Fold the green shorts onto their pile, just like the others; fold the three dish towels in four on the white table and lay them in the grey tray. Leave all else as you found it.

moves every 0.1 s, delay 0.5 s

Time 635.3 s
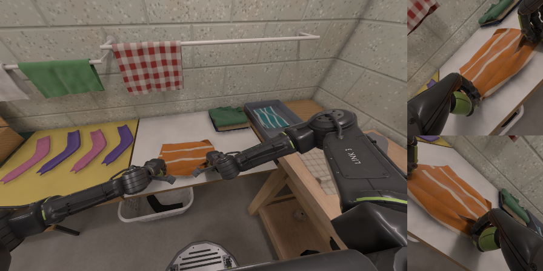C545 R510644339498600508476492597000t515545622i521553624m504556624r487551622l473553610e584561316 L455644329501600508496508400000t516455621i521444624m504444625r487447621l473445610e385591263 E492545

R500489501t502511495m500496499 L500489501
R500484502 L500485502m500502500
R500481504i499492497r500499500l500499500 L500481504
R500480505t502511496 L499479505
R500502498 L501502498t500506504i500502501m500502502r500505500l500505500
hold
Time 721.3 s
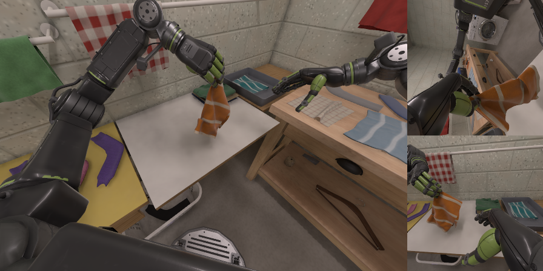C548 R569563348438576481461492592090t515494624i521599625m504599625r487600622l472598606e623550264 L509553355555576534439509578000t517456622i522442625m505441624r487446621l472445610e420556321 E512548

L498499499
hold
hold
hold
hold
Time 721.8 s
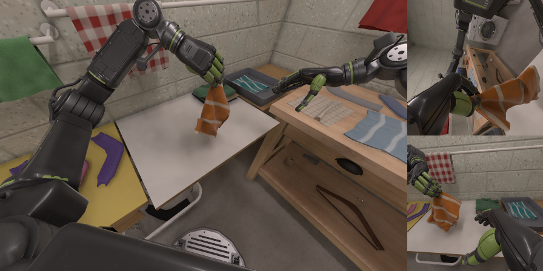C548 R569563348438576481461492592090t515494624i521599625m504599625r487600622l472598606e623550264 L508554355555577534439509578000t517456622i522442625m505441624r487446621l472445610e420556321 E512548

hold
hold
hold
hold
hold
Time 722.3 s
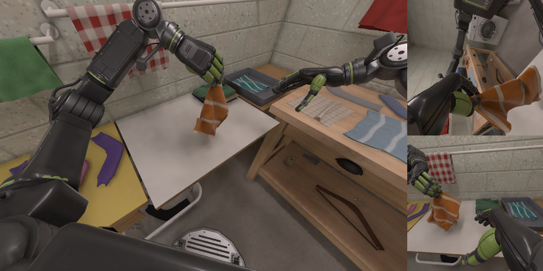C548 R569563348438576481461492592090t515494624i521599625m504599625r487600622l472598606e623550264 L508553355555577534439509578000t517456622i522442625m505441624r487446621l472445610e420556321 E512548

hold
hold
hold
R495497501500498500500 L499498496499501499500
R490496504499497501500t500501500i500499500m500499500r500499500 L499498493499501497500
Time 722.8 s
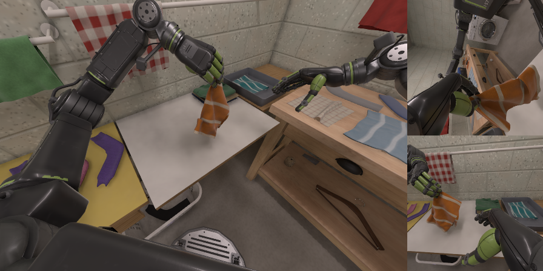C548 R569563348438576481461492592090t515494624i521599625m504599625r487600622l472598606e623550264 L508553355555577534439509578000t517456622i522442625m505441624r487446621l472445610e420556321 E512548

R486495507499496502500 L499498491498501497500
R484495508499496502500t500502500i500499500l500501500 L499497490497502497500
R484495508499496502500t500501500i500499500m500499500 L500496489497502496500
R483494508499495502500t500502500r500499500l500499500 L500497488497502495500
R482494509499495502500t500501500i500499500m500498500 L500497488497502495500
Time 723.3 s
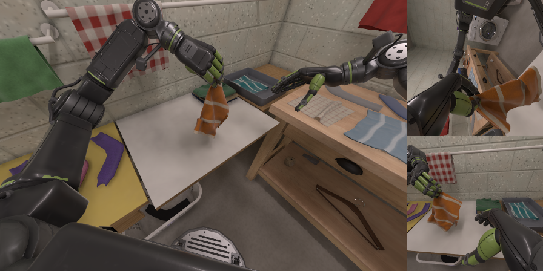C548 R568563348438576479460492591090t515494624i521599625m504599625r487600622l472598606e622550265 L508553354556576533439510579000t517456622i522442625m505441624r487446621l472445610e420556321 E512548

R481493509499495502500t500502500i500499500m500499500r500498500l500499501 L500497488497502496500
R482493509499495502500t500501500i500499500m500498500l500498501 L500496488497502496500
R482494509499494502500t500502500i500499500m500499500r500498500l500499501 L500496488497503495500e496504498
R482495509499495502500t500500501i500499500m500499500 L500497488497503495500
R482494509499495502500t500501500i500499500m500499500e477494518 L500497488497502496500t500485494
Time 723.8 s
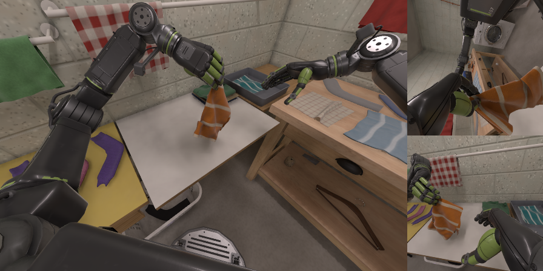C548 R560561353437573472452492588086t515497624i521597625m504598625r487598622l472598605e616550274 L509552349562573528443519580000t517456622i522442625m505441624r487446621l472445610e418559320 E512548

R484494508499496502500i500499500e478494517 L500497489497502496500
R485495507499496502500t500499500r500499500l500499500e478495515 L500497489497502497500
R487495506499496502500t500500499i500499500m500499500 L501498491497502497500
R489495505500496502500t500501500 L501497492498501497500i499514495
R494497502t500501500 L500498495
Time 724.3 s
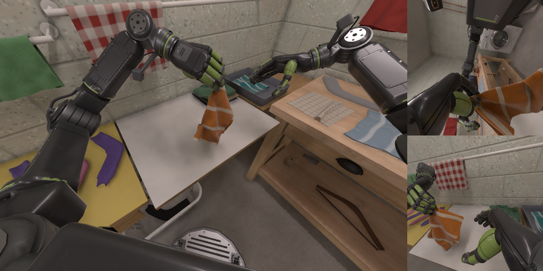C548 R551557358437570465444492583083t515498625i521596625m504596625r487596622l472597606e606548284 L509550343569569521448528581000t517456622i522442625m505441624r487446621l472445610e416562318 E512548

Lr500501500
R500499498 Lt500485493
hold
hold
hold
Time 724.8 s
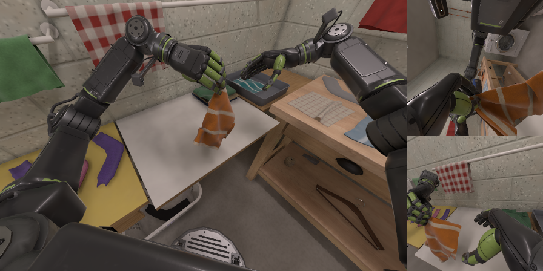C548 R544555362438567459439491578080t515499624i521594625m504595625r487595622l472596606e595546292 L510549338573566516452534581000t517456622i522441626m505441625r487446621l472445610e415565317 E512548

L501499498
hold
L501499498
hold
hold
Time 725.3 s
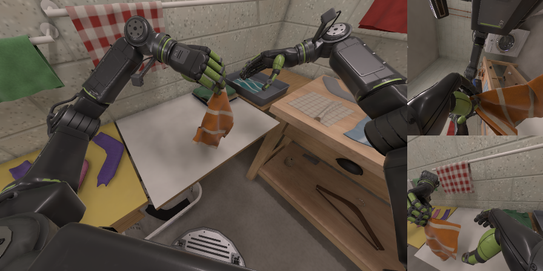C548 R543555362438567459439491578080t515499624i521594625m504595625r487595622l472596606e594546292 L510549338573566516452534581000t518456622i522441626m505441625r487447621l472445610e414565317 E512548

hold
hold
hold
hold
hold
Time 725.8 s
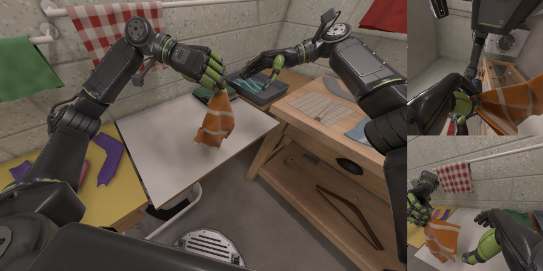C548 R543555362438567459439491578080t515499624i521594625m504595625r487595622l472596606e594546292 L510549338573566516452534581000t518456622i522441626m505441625r487447621l472445610e414565317 E512548

hold
hold
hold
R501499498500501500500 L500499499504500502500
R502499497500502500500 L500498499508500505500
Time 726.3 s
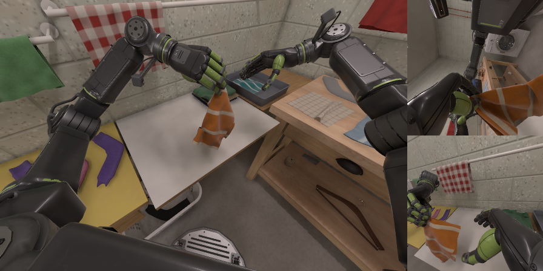C548 R543555362438567459439491578080t515499624i521594625m504595625r487595622l472596606e594546292 L510549338573566516452534581000t518456622i522441626m505441625r487447621l472445610e414565317 E512548

R503499496501502501500 L501498498510500507500
R505499496501502501500 L501498498511499508500
R505500496501503501500 L500498498512499509500
R504499496501503501500 L500498499513499509500
R505499496501503501500 L500498499514499510500
R506499496502503500500 L500499499514499510500
